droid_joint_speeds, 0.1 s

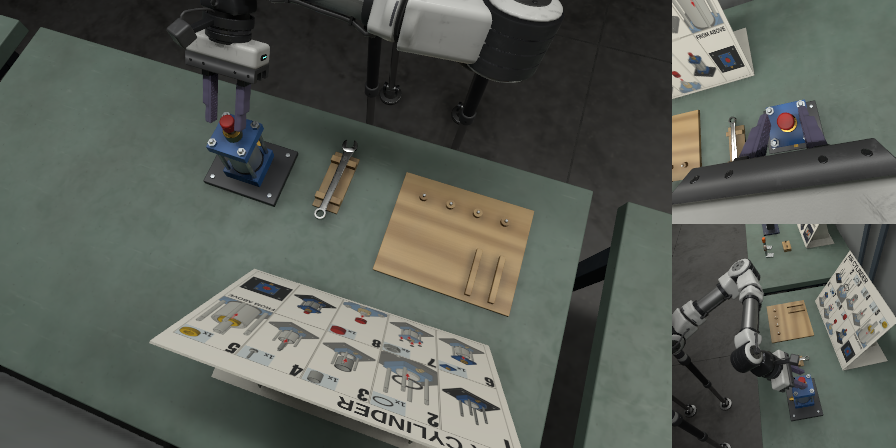R joints -29 106 79 124 108 94 -95, 687 -225 177, 62 0 -79, -1 -100 0, 40. Torso joints 603. Base. Camera 970 97 747, -29 -16 -94, -35 94 -5

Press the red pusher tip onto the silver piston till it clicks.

[0.00, 0.16, -0.29, -0.01, -0.29, 0.16, 0.02, 0.30, 0.000, 0.000, 0.000, 0.00]
